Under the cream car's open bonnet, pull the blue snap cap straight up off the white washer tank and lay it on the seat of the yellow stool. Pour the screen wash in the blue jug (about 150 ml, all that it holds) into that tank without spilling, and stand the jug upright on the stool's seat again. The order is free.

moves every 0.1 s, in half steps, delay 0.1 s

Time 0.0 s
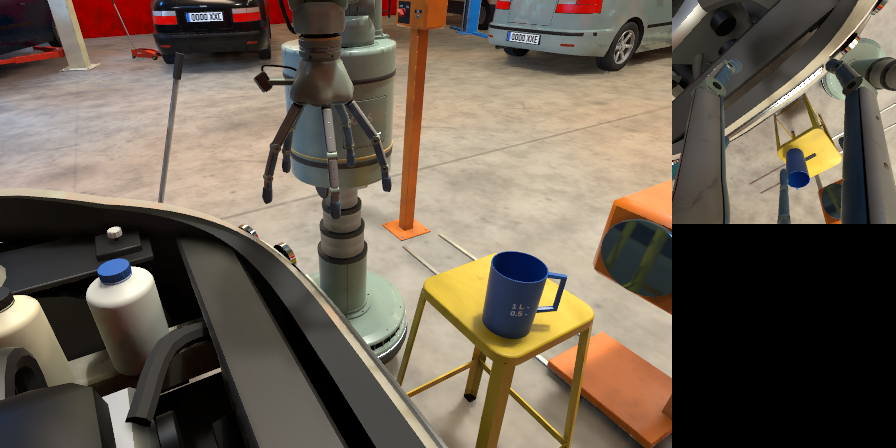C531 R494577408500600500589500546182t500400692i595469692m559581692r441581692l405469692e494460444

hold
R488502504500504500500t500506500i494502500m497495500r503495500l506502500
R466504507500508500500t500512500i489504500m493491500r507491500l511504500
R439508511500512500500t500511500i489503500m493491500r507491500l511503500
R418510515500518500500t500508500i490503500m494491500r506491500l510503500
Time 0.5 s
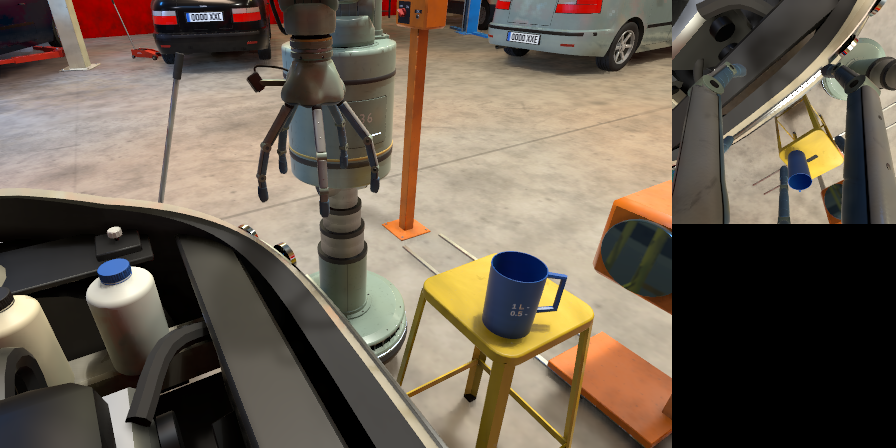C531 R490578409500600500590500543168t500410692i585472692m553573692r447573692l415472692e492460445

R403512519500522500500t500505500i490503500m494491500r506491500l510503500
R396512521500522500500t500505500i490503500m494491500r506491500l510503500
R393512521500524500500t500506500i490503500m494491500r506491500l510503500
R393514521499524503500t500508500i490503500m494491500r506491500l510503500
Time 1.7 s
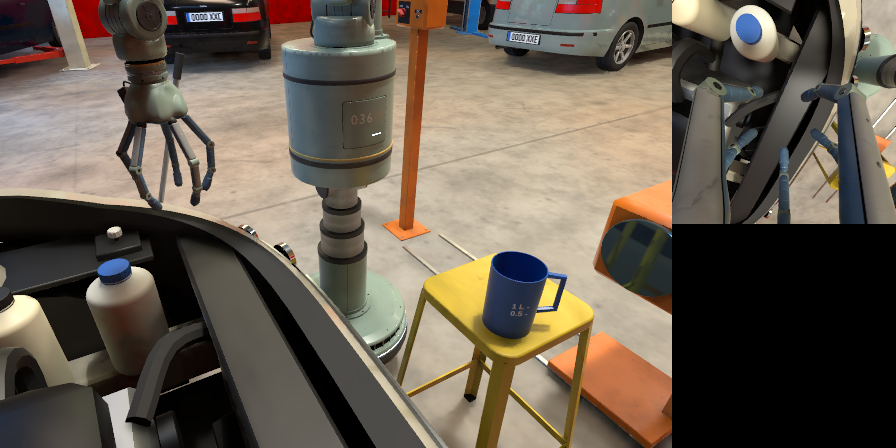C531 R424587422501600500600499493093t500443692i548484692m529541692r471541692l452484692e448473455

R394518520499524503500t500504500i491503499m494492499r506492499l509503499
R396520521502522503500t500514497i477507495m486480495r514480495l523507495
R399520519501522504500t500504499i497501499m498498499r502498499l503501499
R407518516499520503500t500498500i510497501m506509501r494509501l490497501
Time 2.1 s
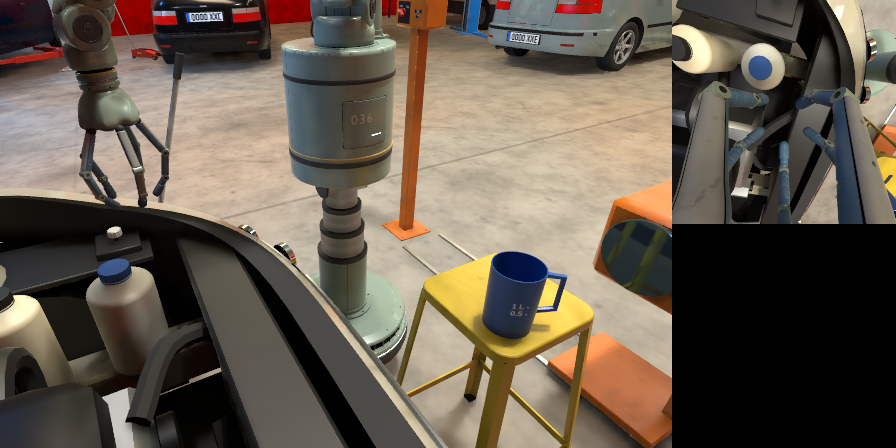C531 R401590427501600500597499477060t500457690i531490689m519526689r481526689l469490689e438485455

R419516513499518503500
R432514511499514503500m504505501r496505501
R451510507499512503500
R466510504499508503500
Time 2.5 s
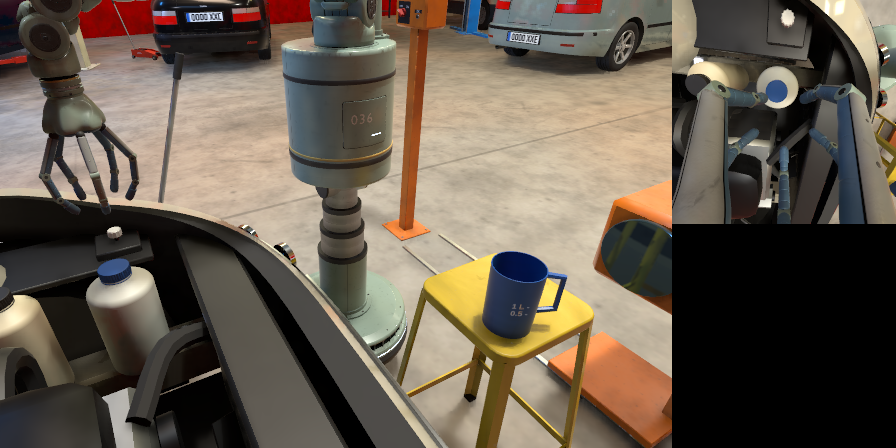C531 R385593430501600500594499465084t500452691i545485691m528539691r472539691l455485691e428500456

R481506501498504501500e481512508
Re492496506
R498498501
R501500497
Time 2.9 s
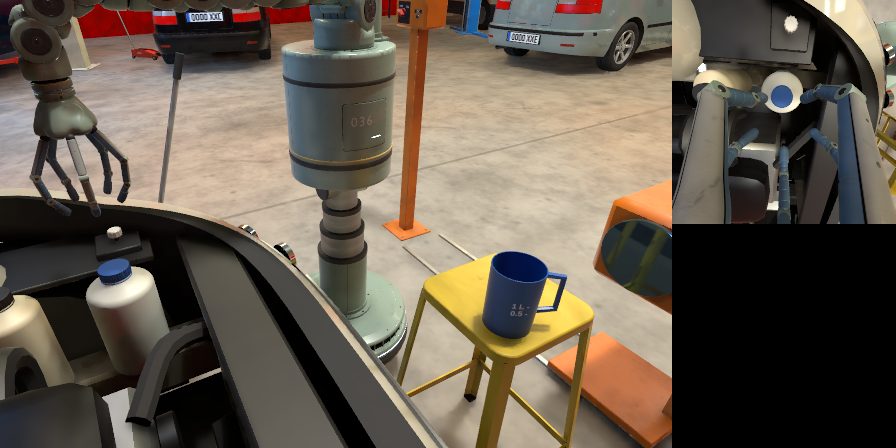C531 R382593431500600500592500462084t500452691i546485691m528539691r472539691l454485691e424505458

hold
R499498498
hold
R500504500
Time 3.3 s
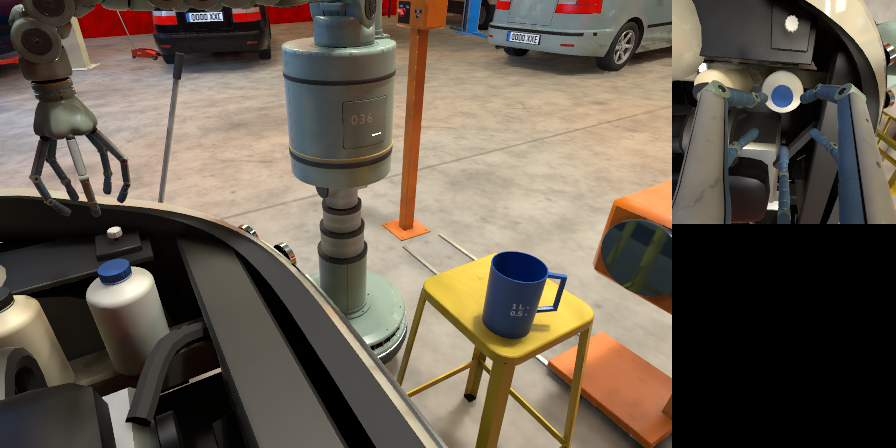C531 R382594430500600500592500462084t500452691i546485691m528539691r472539691l454485691e424505458

R500514500e500512500
R500528500e500528500
R500542500e500542500
R500550500e500550500
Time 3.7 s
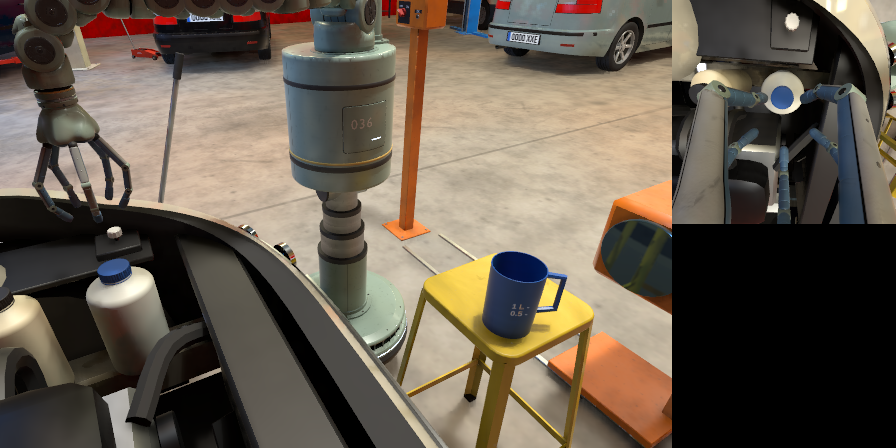C531 R381599431500600500592500462084t500452691i546485691m528539691r472539691l454485691e424508458

R500560500e499556498
R500554500e500552500
R499546498e502546499
R499544498e499544498
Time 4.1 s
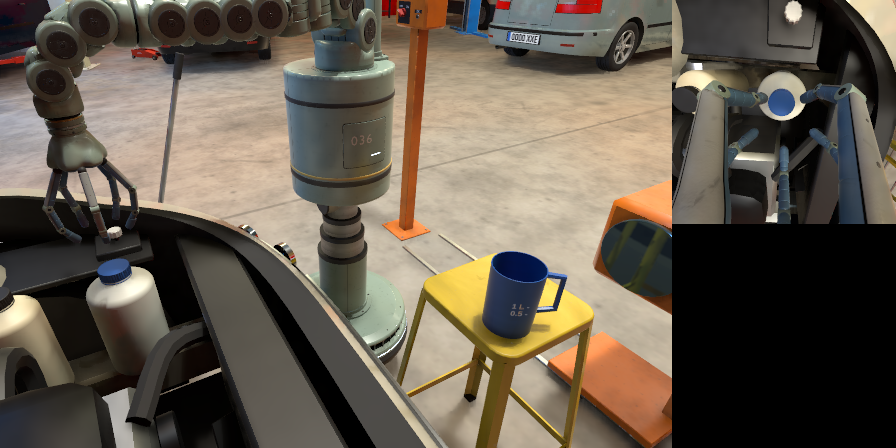C531 R382610431500600500592500462084t500452691i546485691m528539691r472539691l454485691e424519458

R500548500e500546500
R500548500e500546500
R500544500e500546500
R500544500e500544500
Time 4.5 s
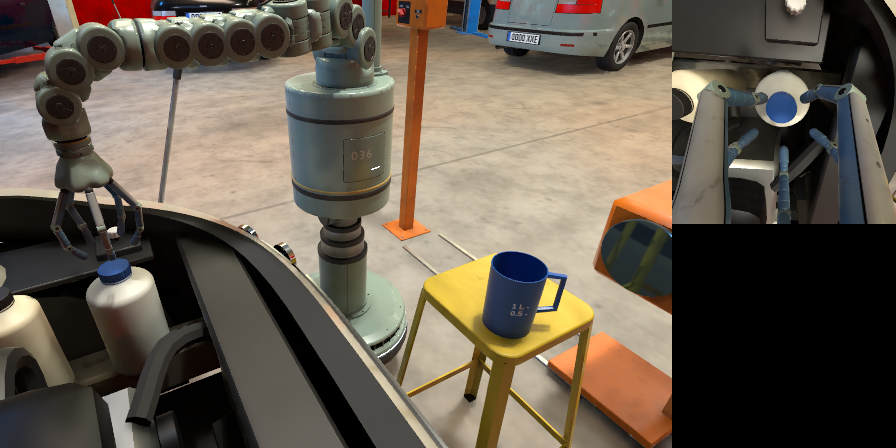C531 R382620430500600500592500462084t500452691i546485691m528539691r472539691l454485691e424529458

R500538500e500540500
R500526500e500530500
R500512500
Re500506500
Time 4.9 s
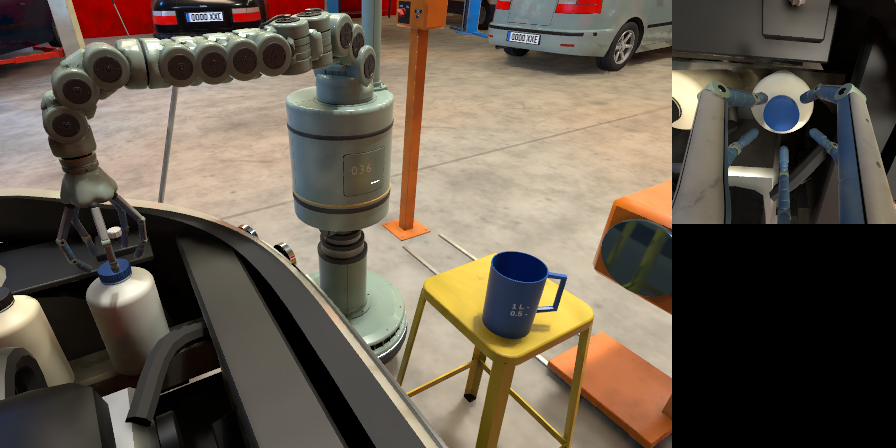C531 R381627430500600500592500462084t500452691i546485691m528539691r472539691l454485691e424537458

hold
hold
hold
hold
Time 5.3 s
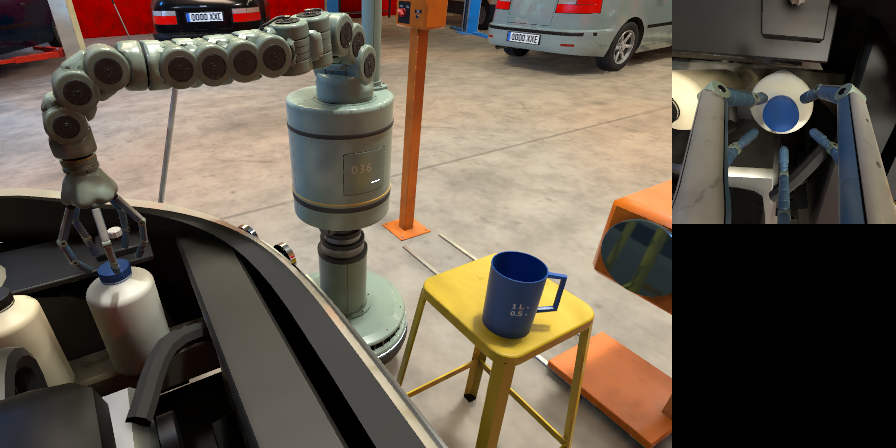C531 R382627431500600500592500462084t500452691i546485691m528539691r472539691l454485691e424537458

R496518501
R490536502e483520507
R490542502
R494530502e487508506
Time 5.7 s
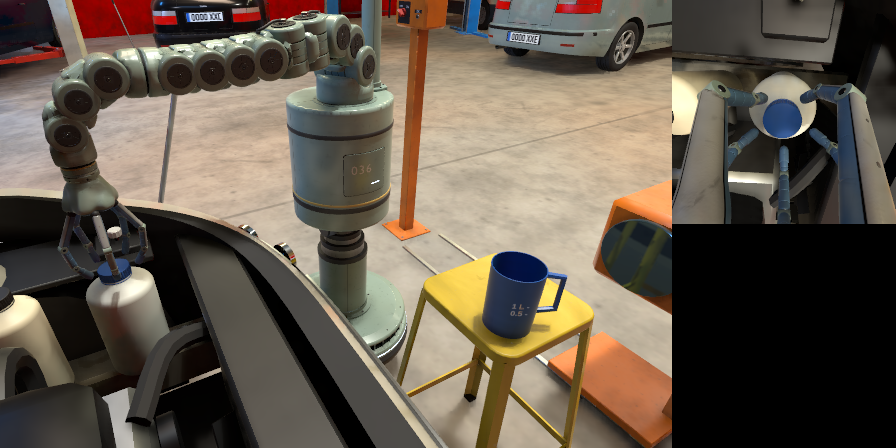C531 R380632431500600500592500462084t500452691i546485691m528539691r472539691l454485691e423540458

R499516498e493496505
R500506500
hold
hold
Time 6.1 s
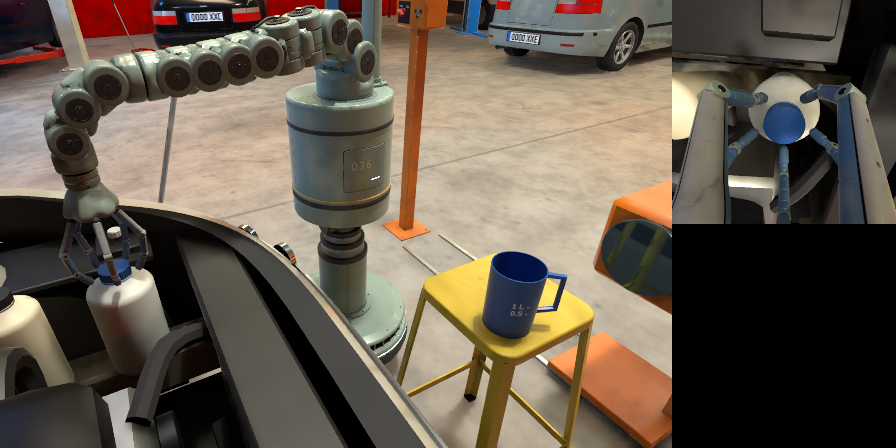C531 R380635431500600500592500462084t500452691i546485691m528539691r472539691l454485691e421542459

hold
Rt500505500i496501500m497496500r503496500l504501500
hold
Rt500505500i496501500m497496500r503496500l504501500
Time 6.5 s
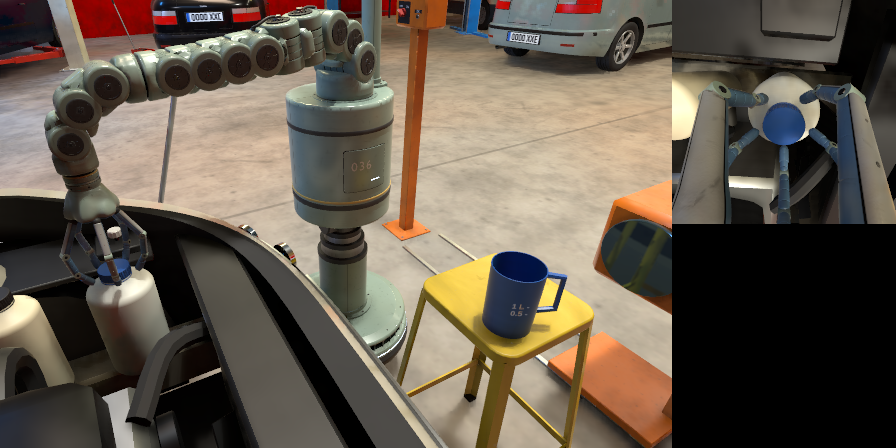C531 R380635431500600500592500462079t500455691i544486691m527537691r473537691l456486691e421541459

Rt500504500i496501500m497496500r503496500l504501500
Rt500504500i496501500m497496500r503496500l504501500
Rt500504500i496501500m497496500r503496500l504501500
Rt500504500i496501500m497496500r503496500l504501500
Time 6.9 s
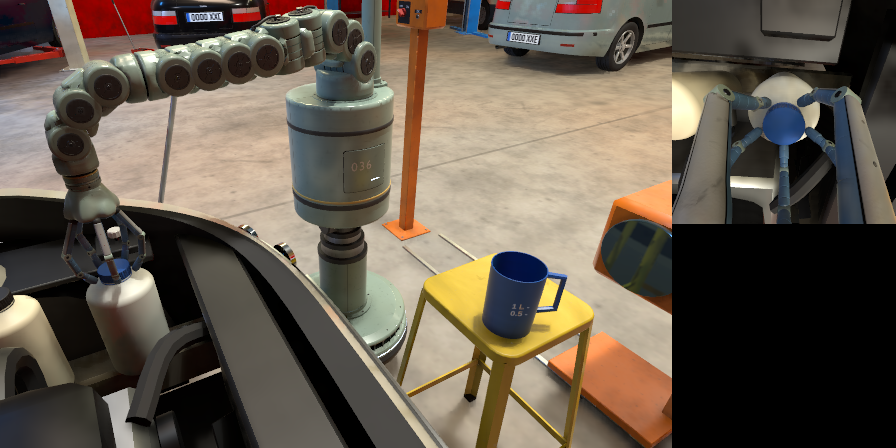C531 R380635431500600500592500462067t500460691i539487691m523532691r477532691l461487691e421541459

Rt500504500i496501500m497496500r503496500l504501500
Rt500504500i496501500m497496500r503496500l504501500
Rt500504500i496501500m500500499r500500499l504501500
Rt500499501i496501501l504501501
Rt500501500i499500500m499498500r501498500l501500500
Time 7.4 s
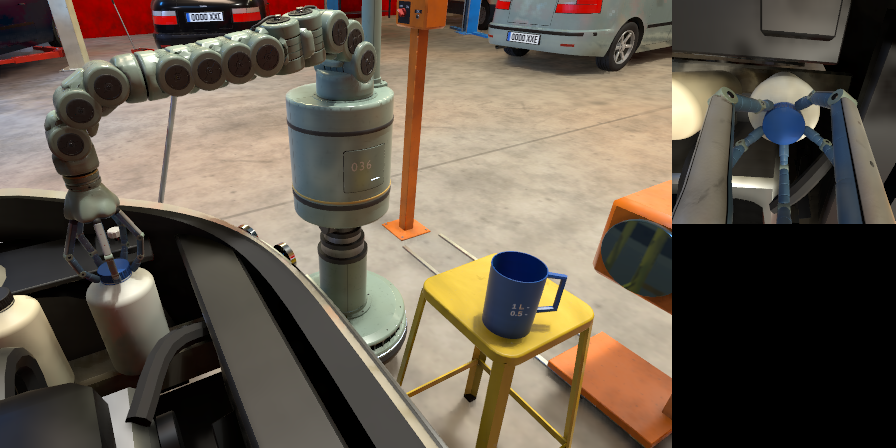C531 R380635431500600500592500462060t500465691i534489691m522530691r479530691l466489691e421541459

Rt500513496i483506495m487483495r513483495l517506495
Rt500527491i466511487m477469487r523469487l535511487
Rt500535486i454515479m471460479r529460479l546515479
Rt500534487i455515480l545515480
Rr528461480
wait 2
R498494501
R498486501
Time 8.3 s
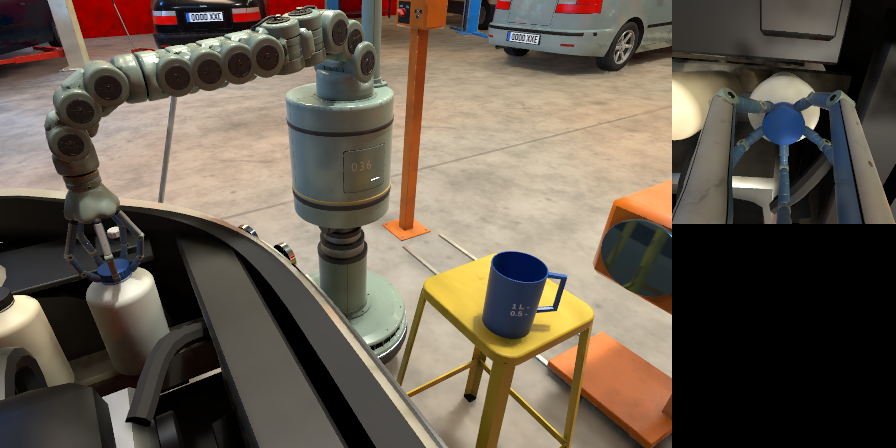C531 R380635431500600500592500462055t500467691i532490691m520527691r480527691l468490691e421541459

R498472501
R500458500
R502440499
R508420497500502500500
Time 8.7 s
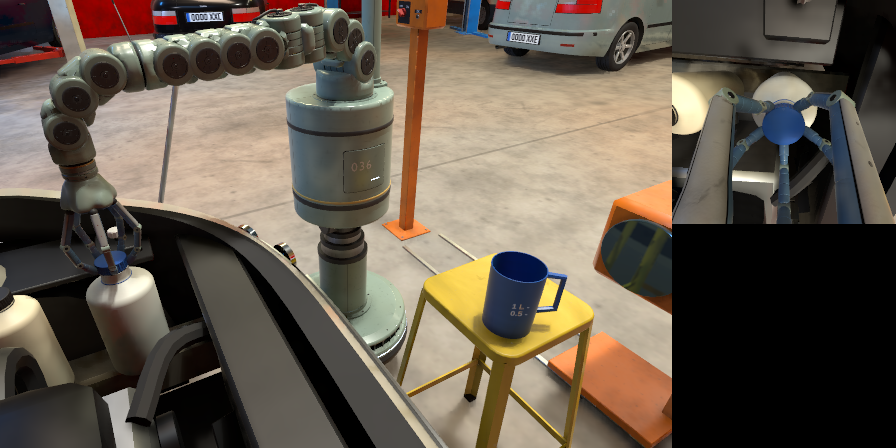C531 R380628431500600499592500462055t500467691i532490691m520527691r480527691l468490691e421536459

R527412493502508499500
R554418487502512499500
R579440477502518499500
R599466475502522499500
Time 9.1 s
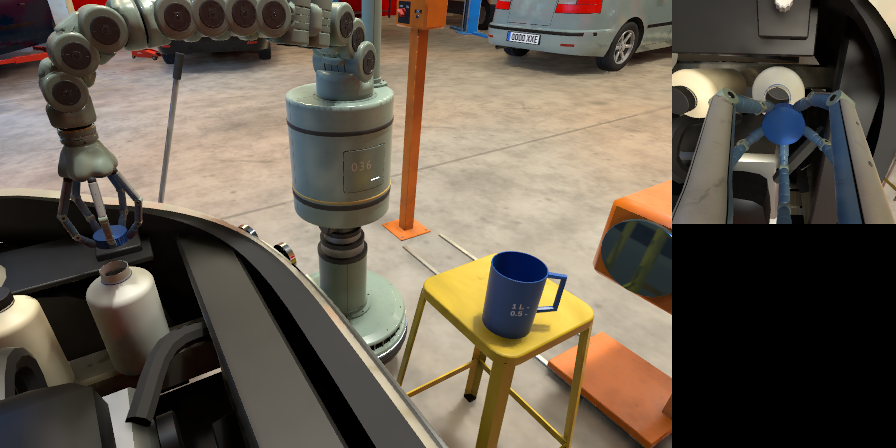C531 R388611429499600499590500456055t500466691i532490691m520527691r480527691l468490691e426518458

R604484471502524499500
R609492471501524497500
R607496472502524496500i456513481r527461480l545514481
R606494470501524497500
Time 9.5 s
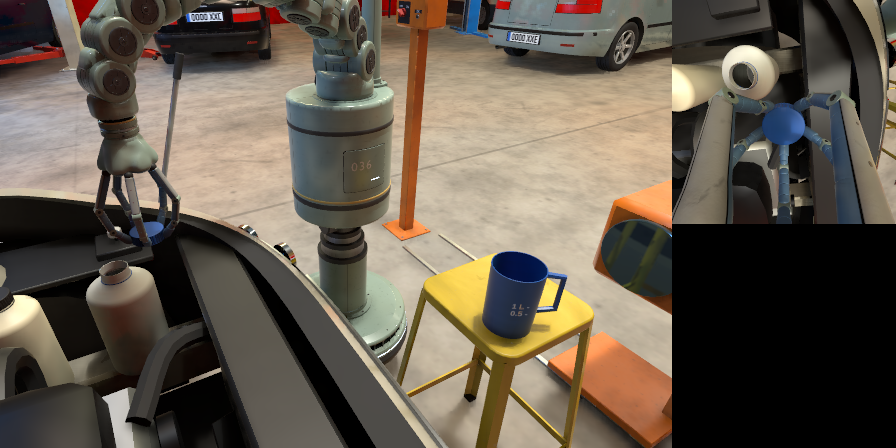C531 R410608423499600499581500441054t500466691i532490691m520527691r480527691l468490691e439503457

R607496472501524497500
R607496472501524497500i456513481m473462480r527461480l545513480
R608496473501524497500i456513481m473461480r527461480l545513481
R608496473501524497500i456513481m473461480r527461480l545513481
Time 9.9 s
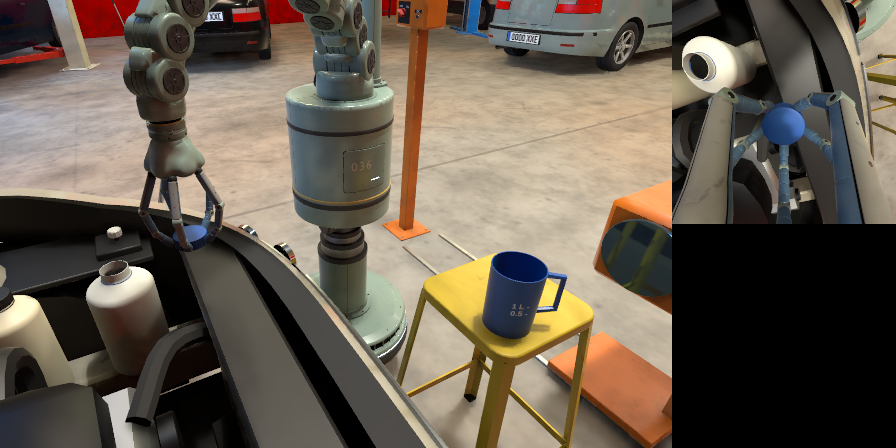C531 R433608417499600500569501428054t500466691i532490691m519527691r480527691l468490691e452496453

R611496481501524497500i456513481m473461480r527461480l545513481
R612496486501524497500i456513481m473461480r527461480l545513481
R610496490501524497500i456513481m473461480r527461480l545513481
R609498492501524497500i456512481m473461480r527461480l545513481
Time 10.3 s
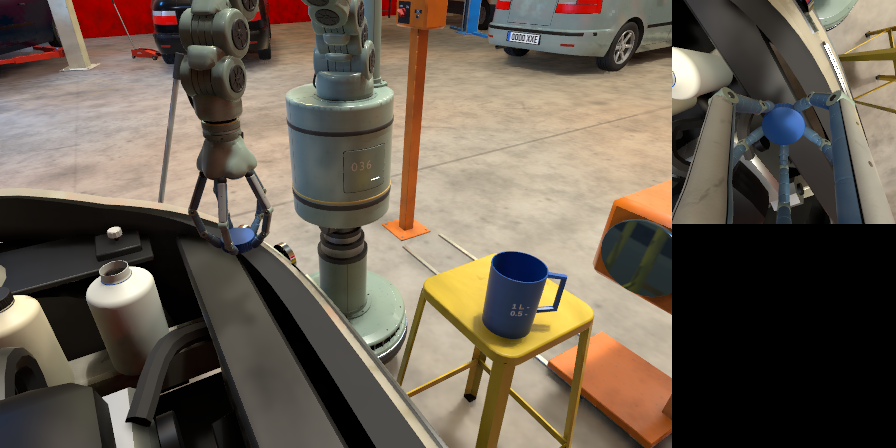C531 R456607413499600500555501417054t500466691i532490691m519527691r480527691l468490691e467492449

R610496497499524498500i456512481m473461480r527461480l545513481
R612496503501524497500i456512481m473461480r527461480l545513481
R611498506501524497500i456512481m473461480r527461480l545513481
R611498508501524497500i456512481m473461480r527461480l545513481
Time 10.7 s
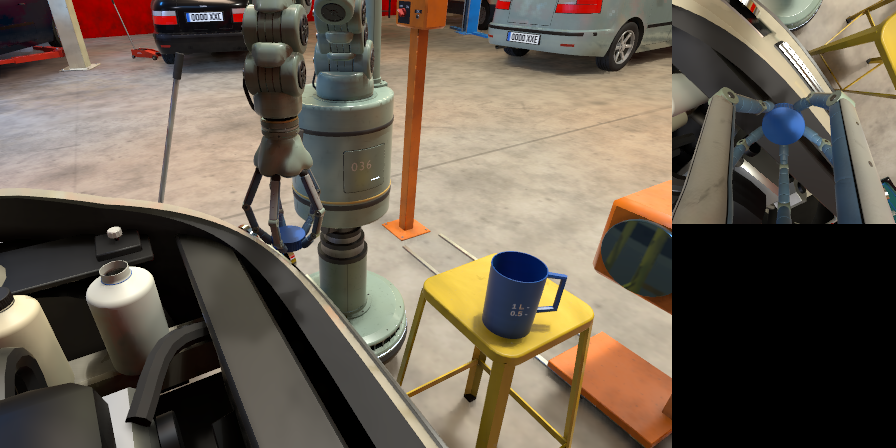C531 R479606413499600500539500408054t500466691i532490691m519527691r480527691l468490691e485488447

R611498516501522497500i456512481m473461480r527461480l545512481
R609498517501522497500i456512481m473461480r527460480l545512481
R609498520501522497500i456512481m473461480r527460480l545512481
R608500525501522497500i455512481m473461480r526460480l545512481
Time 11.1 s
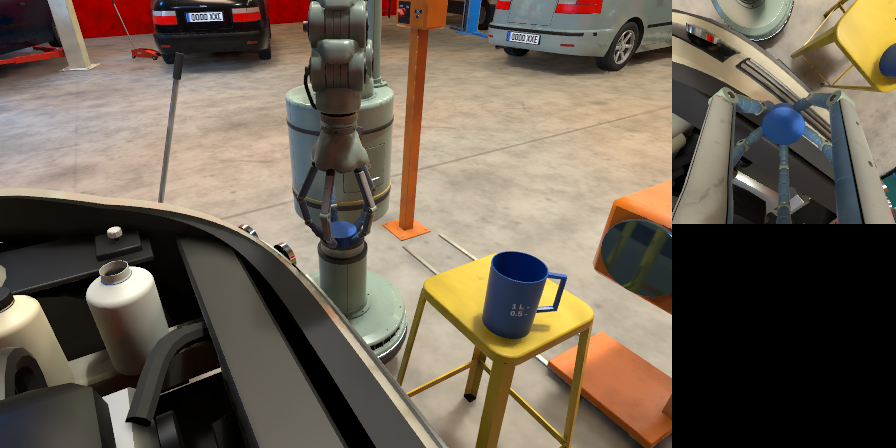C531 R503606416499600500523500403054t500466691i532490691m519527691r480527691l468490691e503486449

R607500528501522497500i455512481m473461480r526460480l545512481e592496524
R607500531502522499500i455512481m473461480r526460480l545512481e594498527
R605500532500520500500i455511481m473461480r526460480l545512481
R604498535501520497500i455511481m473461480r526460480l545512481
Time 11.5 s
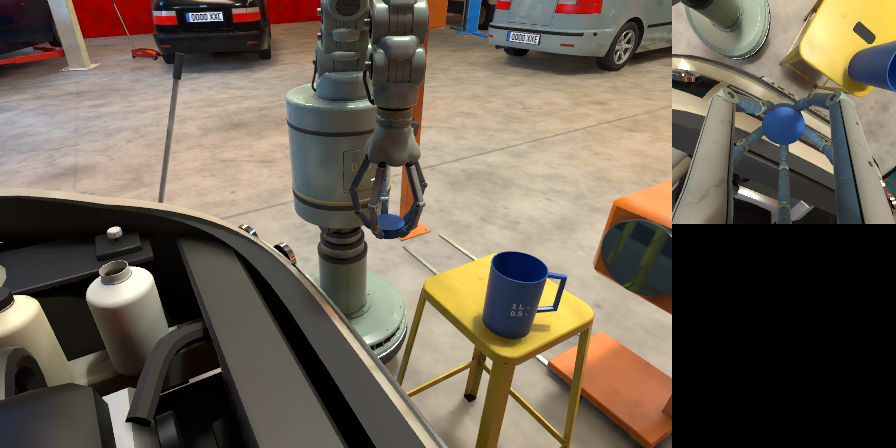C531 R525606423499600500507500400054t500466691i532490691m519527691r480527691l468490691e523485453

R604498537501520497500i455511481m473461480r526460480l545512481
R603500540501520497500i455511481m473461480r526460479l545512481
R605500539501520497500i455511481m473461480r526460479l545512481
R603500540502520499500i455511482m473461480r526460480l545512481
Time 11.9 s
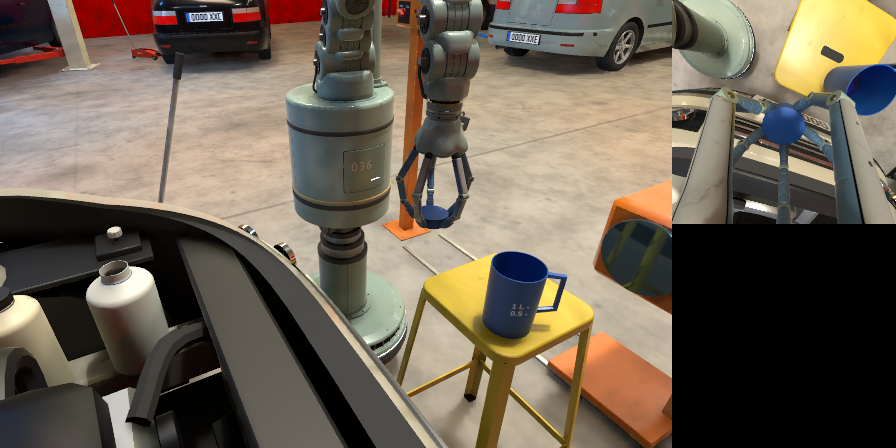C531 R548606431499600499492499400054t500466691i532490691m519527691r481527691l468490691e541485462

R603500540502520499500i455511482m473461480r526460480l545511481
R603500540501520497500i455511481m473461479r526460479l545511480
R602502539501520497500i455511481m473461480r526460479l545511481
R601506540502520499500i455511481m474461480r526460480l545511481
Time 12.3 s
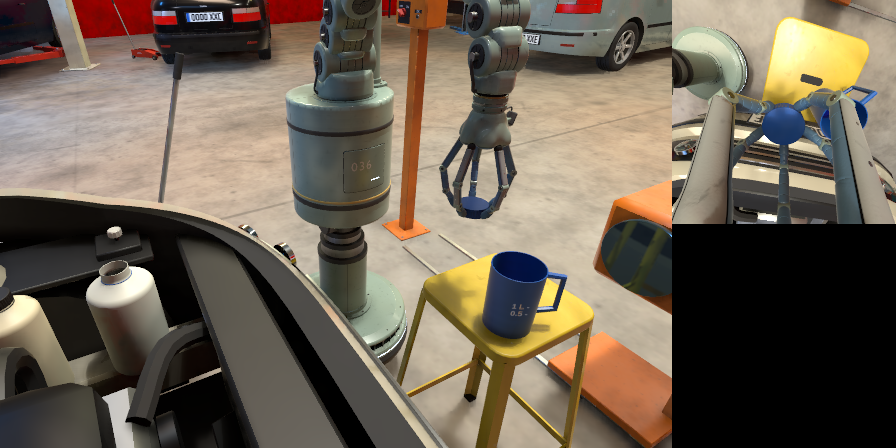C531 R570606439499600499477499403054t500466691i532490691m519527691r481527691l468490691e557487471

R594512534501518497500i455511481m474461480r526460480l545511481
R583520532501516497500i455511481m474461480r526460479l546511481
R562532525501514497500i455511481m474461480r526460479l546511481
R545538515501510497500i455511481m474461480r526460480l546511481
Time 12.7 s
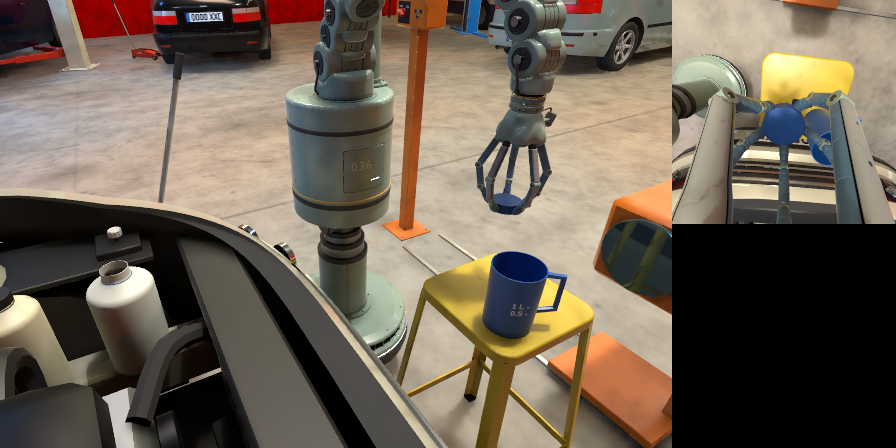C531 R589609447499600499465499406054t500466691i532490691m520527691r481527691l468490691e569492479

R522538507i455511481m474461480r526460480l546511481
R506532501i455511481m474461480r526460480l546511481
R500518500i455510481m474461480r526460479l546511480
Ri455510481m474461480r526460479l546511480
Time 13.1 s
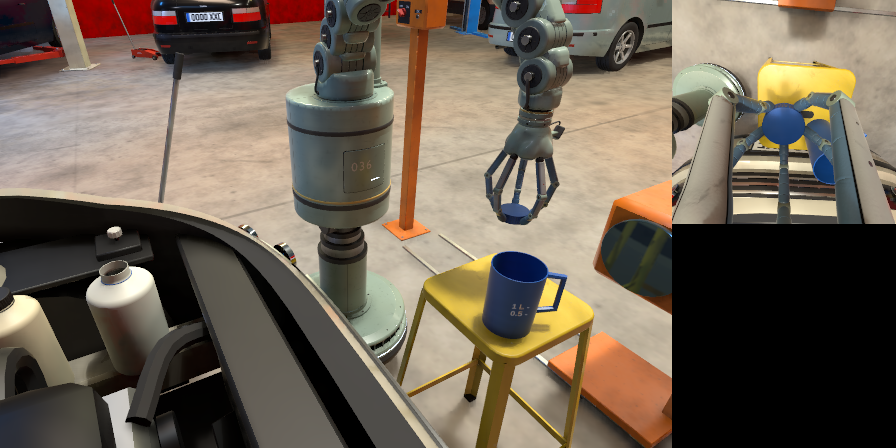C531 R593616448499600500462500408054t500466691i532490691m520527691r480527691l468490691e573499479

Ri455510481m474461480r526460480l546511481
Ri455510481m474461480r526460480l546511481
Ri455510481m474461480r526460479l546511480
R500512500i455510481m474461480r526460479l546511480
R501534502i455510481m474461480r525460479l546511480
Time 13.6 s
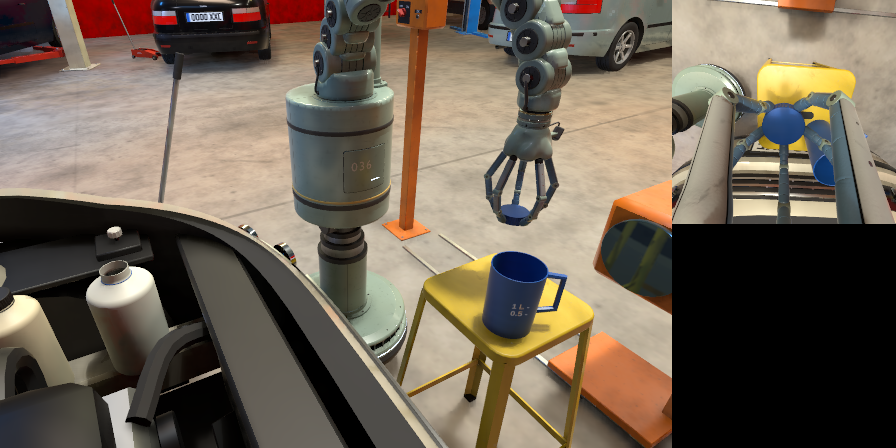C531 R593616448500600500462500408054t500466691i532490691m520527691r481527691l468490691e573499478

R502560503i455510481m474461480r525460480l546511481
R502582503i455510481m474461480r525460480l546511481
R502594503i455510481m474461480r525460479l546511480
R501594502i455510481m474461480r525460479l546511480
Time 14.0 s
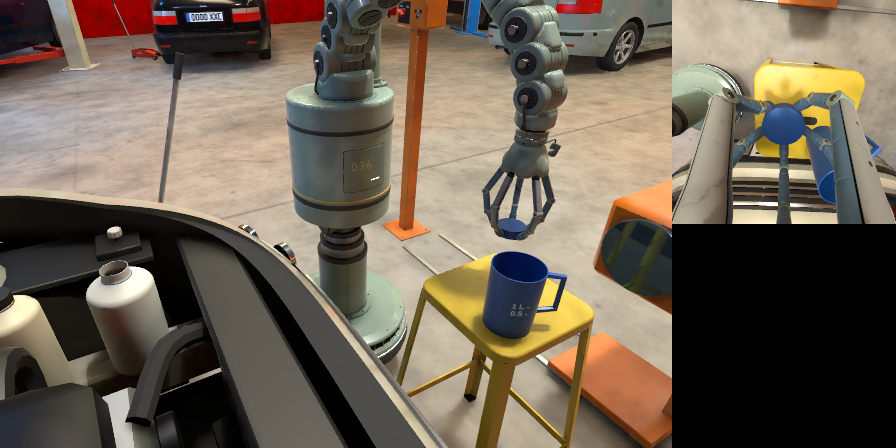C531 R593628449499600500462500408054t500466691i532490691m520527691r481527691l468490691e575508475

R503580501i455510481m474461480r525460479l546511480
R503566501i455510481m474461480r525460480l546510481
R503550501i455510481m474461480r525460480l546510481
R499536498i455510481m475461480r525460479l546510480
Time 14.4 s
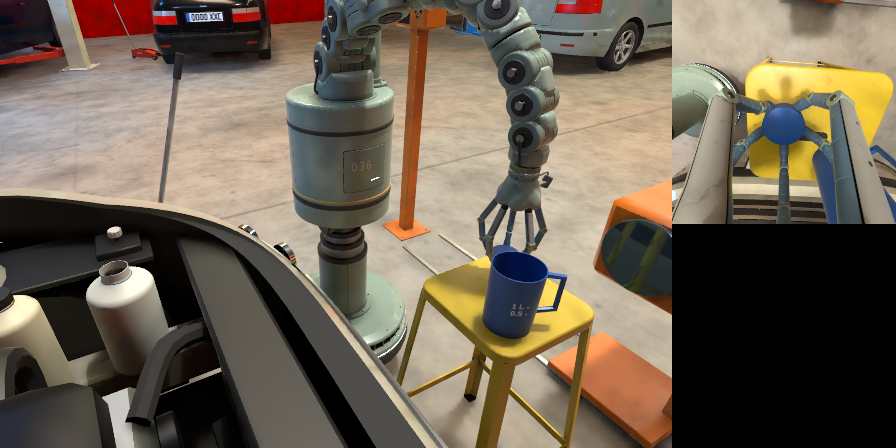C531 R594645449499600500462500407054t500466691i532490691m520527691r481527691l468490691e576522470

R497520499i455510481m475461480r525460479l546510480
R498510501i455510482m475461481r525460480l546510481
Ri455510481m475461481r525460480l546510481
Ri455510481m475461481r525460480l546510481
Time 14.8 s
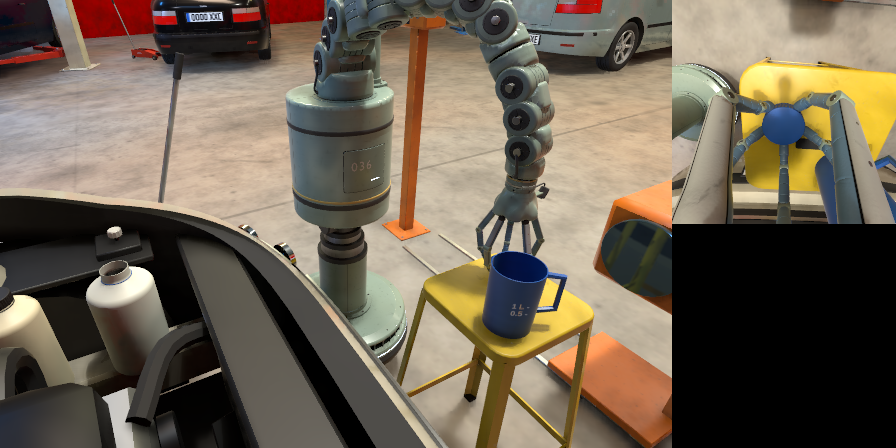C531 R594650449500600500462500408054t500466691i532490691m519527691r481527691l468490691e576526469

Ri455510481m475461480r525460480l546510480
Ri455510481m475461480r525460480l546510480
R500504500i455510481m475461481r525460480l546510481
R500508500i455510481m475461481r525460480l546510481
R500510500i455510481m475461481r525460480l546510481
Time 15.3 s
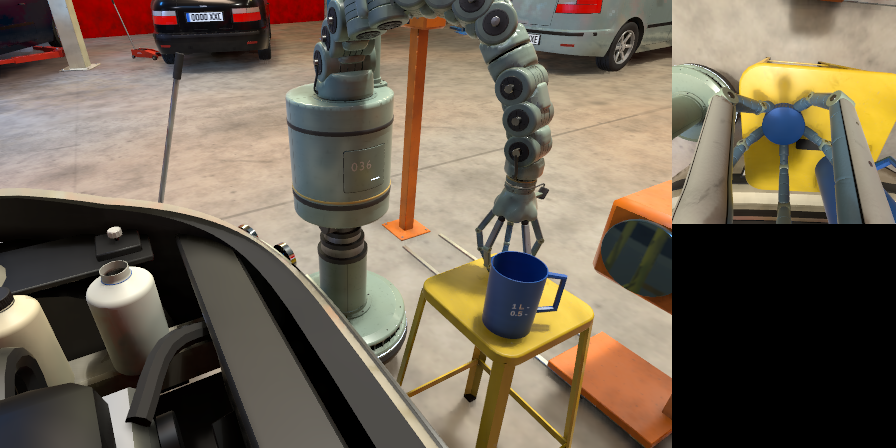C531 R594651449500600500462500407054t500466691i532490691m519527691r481527691l468490691e576526469

R500508500i455509481m475461480r525460480l546510480
R502508499i455509481m475461480r525460480l546510480
R502508499i454509481m475461480r525460480l546510480
R502510499i454509481m475461481r524460480l546510480
